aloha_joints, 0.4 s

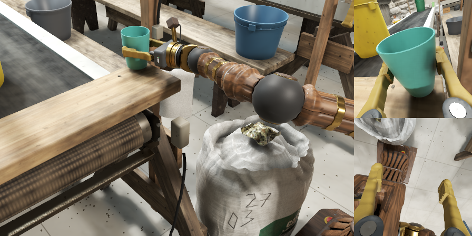R joints 132 36 86 101 127 103 -111, 375 -144 958, 0 0 -100, 0 -100 0, 100. L joints 118 49 52 81 10 39 107, 728 433 918, 96 26 -7, 26 -97 1, 71. Torso joints 137. Camera -31 983 1344, 59 -55 -59, -68 -74 1
[2.053, 0.863, 0.910, 1.405, 0.168, 0.674, 1.859, 0.71, 2.301, 0.621, 1.500, 1.767, 2.213, 1.790, -1.943, 1.00, 0.137]

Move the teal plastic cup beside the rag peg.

[2.015, 0.830, 0.923, 1.375, 0.150, 0.683, 1.887, 0.65, 2.301, 0.621, 1.500, 1.767, 2.213, 1.790, -1.943, 1.00, 0.137]
